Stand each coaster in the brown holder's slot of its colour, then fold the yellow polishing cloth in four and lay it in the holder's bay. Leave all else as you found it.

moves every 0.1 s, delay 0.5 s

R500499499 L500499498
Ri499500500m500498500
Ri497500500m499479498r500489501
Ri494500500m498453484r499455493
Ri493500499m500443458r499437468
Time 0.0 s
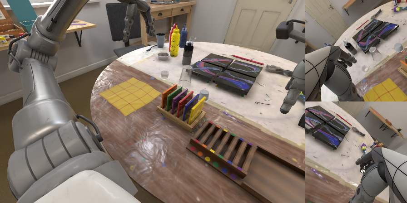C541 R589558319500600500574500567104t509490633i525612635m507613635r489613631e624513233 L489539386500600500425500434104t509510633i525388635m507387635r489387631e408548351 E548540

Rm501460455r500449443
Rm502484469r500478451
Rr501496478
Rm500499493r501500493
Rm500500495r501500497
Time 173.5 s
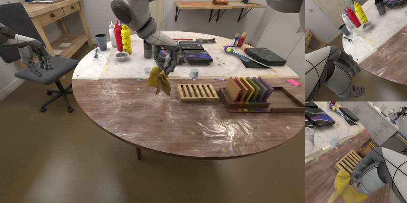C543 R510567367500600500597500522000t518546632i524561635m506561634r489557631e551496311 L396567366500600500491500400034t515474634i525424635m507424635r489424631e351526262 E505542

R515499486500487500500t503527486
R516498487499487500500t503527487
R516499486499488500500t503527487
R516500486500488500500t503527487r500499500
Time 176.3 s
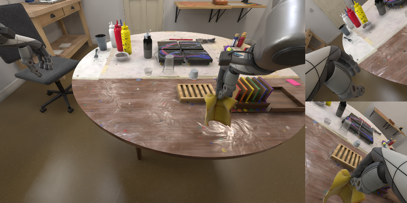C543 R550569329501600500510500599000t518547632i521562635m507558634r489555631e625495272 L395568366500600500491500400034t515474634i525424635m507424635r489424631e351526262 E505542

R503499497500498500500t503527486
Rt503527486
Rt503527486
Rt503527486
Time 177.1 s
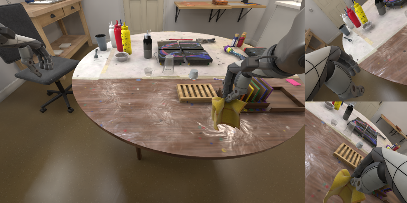C543 R554568326500600500499500600000t518547632i521562635m507558634r489555631e632499264 L395567366500600500491500400034t515474634i525424635m507424635r489424631e351526263 E505542

Rt503527486 B500498500
Rt503527486 B501490500
Rt503527486 B501479500
Rt503527486 B502467500
Rt503527486 B503457500
R503500499t503527486 B504448501
Rt503527486 B504441501
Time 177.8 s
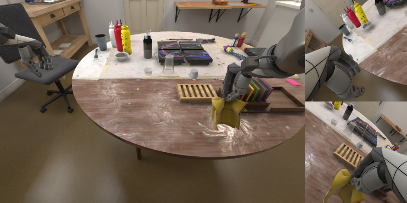C543 R554568326500600500500500600000t518547632i521562635m507558634r489555631e632499264 L396568366500600500491500400034t515474634i525424635m507424635r489424631e351526263 E505542

Rt503527486 B504436501
Rt503527486 B504433500
Rt503527486 B505432500
Rt503527486 B505434501
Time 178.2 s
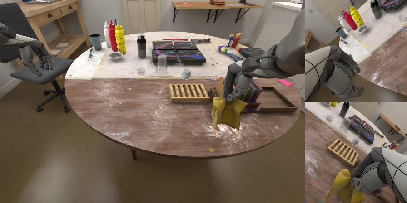C542 R555565329500600500499500600000t518547632i521562635m507558634r489555631e634496267 L396564368500600500492500400034t515474634i525424635m507424635r489424631e352522265 E505542

Rt503527486 B504437501
Rt503527486 B503444500
Rt503527486 B503452500
Rt503527486 B503462500
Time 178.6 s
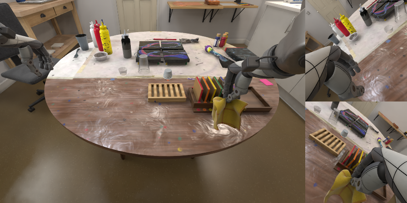C543 R560567327500600500500500600000t518547632i521562635m507558634r489555631e637497265 L401566368500600500491500400034t515474634i525424635m507424635r489424631e356524264 E505542

Rt503527486 B502472500
Rt503527486 B501484500
Rt503527486
Rt503527486
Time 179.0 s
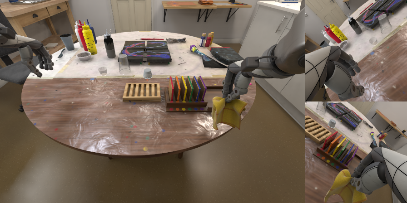C542 R559564323500600500500500600000t518547632i521562635m507558634r489555631e637494261 L400563363499600500492500400034t515474634i525424635m507424635r489424631e355521260 E505542

Rt503527486
Rt503527486
Rt503527486
Rt503527486
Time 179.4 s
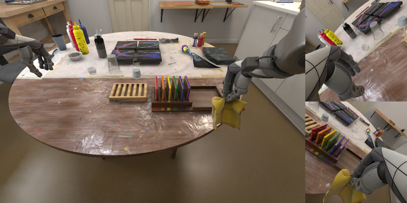C542 R556567328500600500499500600000t518547632i521562635m507558634r489555631e633498266 L397566368499600500492500400034t515474634i525424635m507424635r489424631e352524265 E505542

Rt503527486
Rt503527486
Rt503527486
Rt503527486
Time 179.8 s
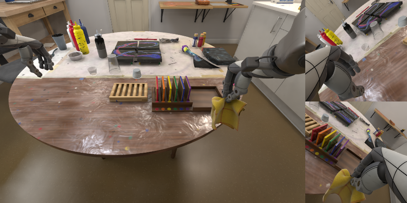C542 R556567328500600500499500600000t518547632i521562635m507558634r489555631e634498266 L397566368500600500492500400034t515474634i525424635m507424635r489424631e353524265 E505542

Rt503527486
Rt503527486
Rt503527486
Rt503527486
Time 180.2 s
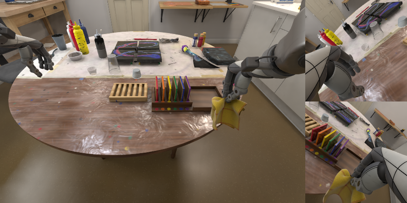C542 R556567329500600500499500600000t518547632i521562635m507558634r489555631e634498266 L397566368500600500492500400034t515474634i525424635m507424635r489424631e352524265 E505542

Rt503527486
Rt503527486
Rt503527486
Rt503527486
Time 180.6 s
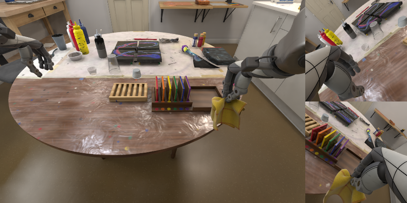C542 R556567328500600500499500600000t518547632i521562635m507558634r489555631e634498266 L397566368500600500492500400034t515474634i525424635m507424635r489424631e352524265 E505542

Rt503527486
R500500499t503527486
R500501499t503527486
R500502500t503527486
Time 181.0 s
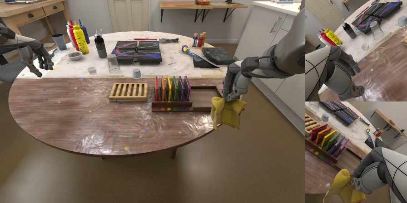C542 R556567328500600500499500600000t518547632i521562635m507558634r489555631e634498266 L397566368500600500492500400034t515474634i525424635m507424635r489424631e352524265 E505542

R499502500t503527486
R499503501t503527486
R499504502t503527486
R498505502t503527486
R498506502t503527486
R497507502t503527486
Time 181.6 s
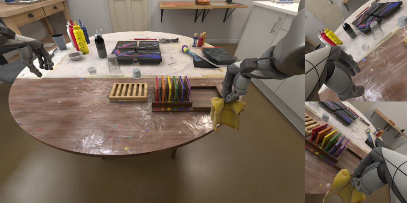C542 R556568329500600500499500600000t518547632i521562635m507558634r489555631e634498267 L397566368500600500492500400034t515474634i525424635m507424635r489424631e352524265 E505542

R497507503t503527486
R498508504t503527486
R499509505t503527486
R500508506t503527486
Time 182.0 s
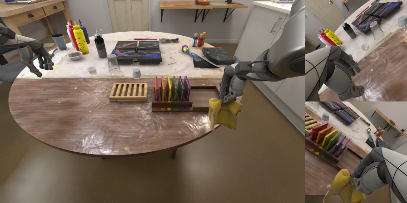C542 R555570330500600500499500600000t518547632i521562635m507558634r489555631e633498269 L397566368500600500492500400034t515474634i525424635m507424635r489424631e352524265 E505542

R501507507t503527486
R502507508t503527486
R503506509t503527486
R504506509t503527486
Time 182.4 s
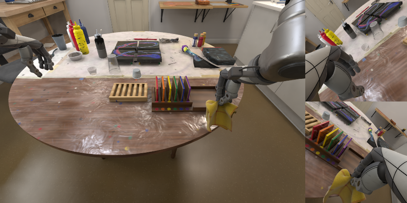C542 R553574332500600500499500600000t518547632i521562635m507558634r489555631e631498272 L397566368500600500492500400034t515474634i525424635m507424635r489424631e352524265 E505542

R503505508t503527486
R503504507t503527486
R503504508t503527486
R504505509t503527486
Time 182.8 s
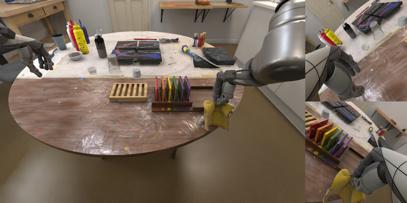C542 R554577335500600500499500600000t518547632i521562635m507558634r489555631e630500275 L397566368500600500492500400034t515474634i525424635m507424635r489424631e352524265 E505542

R504505510t503527486e497501505
R503504510t503527486
R502503510t503527486
R502504509t503527486
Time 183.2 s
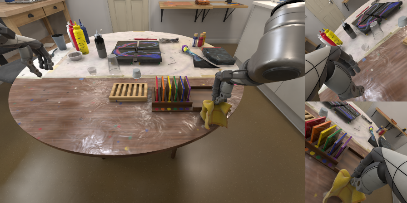C542 R555579339500600500499500600000t518547632i521562635m507558634r489555631e630501277 L397566368500600500492500400034t515474634i525424635m507424635r489424631e352524265 E505542

R503505509t503527486
R503505509t503527486
R503505510t503527486
R503505511t503527486
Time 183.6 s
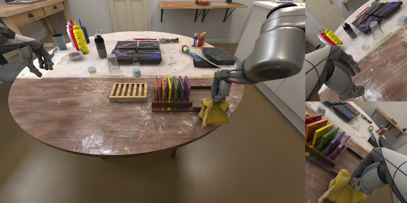C542 R556581344500600500499500600000t518547632i521562635m507558634r489555631e629502279 L397566368500600500492500400034t515474634i525424635m507424635r489424631e352524265 E505542

R502506511t503527486
R502505511t503527486
R501504510t503527486
R502503510t503527486
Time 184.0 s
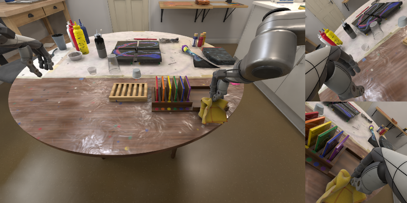C542 R557584348500600500499500600000t518547632i521562635m507558634r489555631e629503281 L397566368500600500492500400034t515474634i525424635m507424635r489424631e352524265 E505542

R502503510t503527486
R501504510t503527486
R500504509t503527486
R500503507t503527486
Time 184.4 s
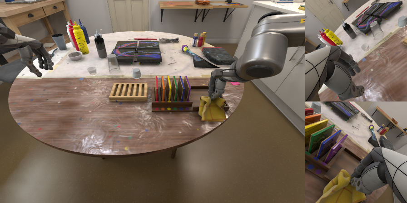C542 R557586353500600500499500600000t518547632i521562635m507558634r489555631e628505284 L397566368500600500492500400034t515474634i525424635m507424635r489424631e352524264 E505542

R501502506t503527486
R501502505t503527486
R501502505t503527486
R500501504t503527486
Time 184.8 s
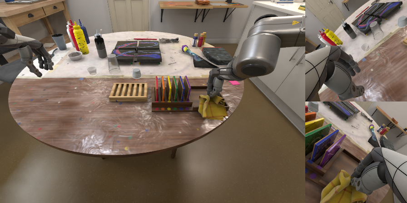C542 R558588358500600500499500600000t518547632i521562635m507558634r489555631e627506287 L397566368500600500492500400034t515474634i525424635m507424635r489424631e352524265 E505542

R500500503t503527486e496498504
R500500502t503527486
R500500502t503527486
Rt503527486
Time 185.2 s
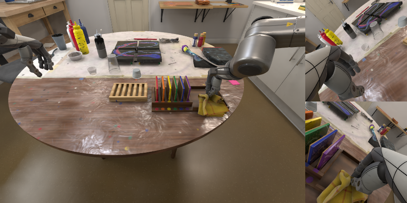C542 R558589360500600500499500600000t518547632i521562635m507558634r489555631e626507289 L397566368500600500492500400034t515474634i525424635m507424635r489424631e352524264 E505542

Rt503527486
Rt503527486
Rt503527486
Rt503527486
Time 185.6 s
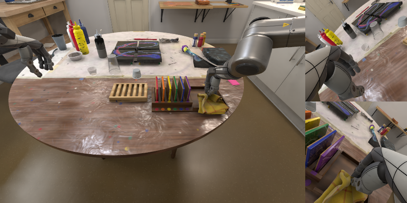C542 R557590362500600500499500600000t518547632i521562635m507558634r489555631e625507290 L397566368500600500492500400034t515474634i525424635m507424635r489424631e352524264 E505542

Rt503527486
R501499500499500500500t503527486
R500499502498500500500t503527486
R500500503498500500500t503527486
R500500504497500500500t503527486
R500500504496500500500t503527486
R499500505496500500500t503527486
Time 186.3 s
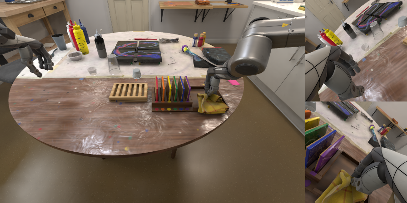C542 R557590362500600500499500600000t518547632i521562635m507558634r489555631e625507290 L397566368500600500492500400034t515474634i525424635m507424635r489424631e352524264 E505542

R500500506496500500500t503527486
R500500506496500500500t503527486
R500500505497500501500t503527486
R500501505497500501500t503527486
